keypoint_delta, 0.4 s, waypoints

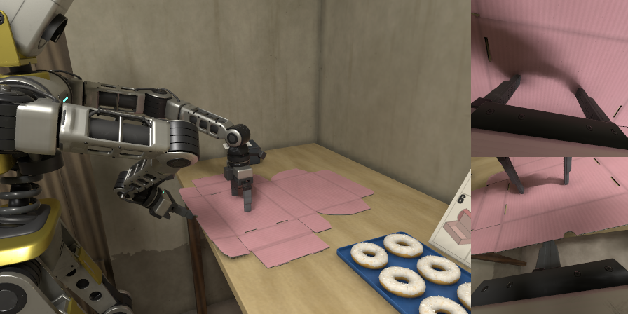R -162 476 886, 70 64 31, 40 0 -92, 0. L -6 462 946, 0 100 0, 32 0 -95, 110. Base. Camera 477, -2 32 95, 100 5 0

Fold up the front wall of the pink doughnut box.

R506481502501500501501500501 L500504501501500496499500504 B500500500
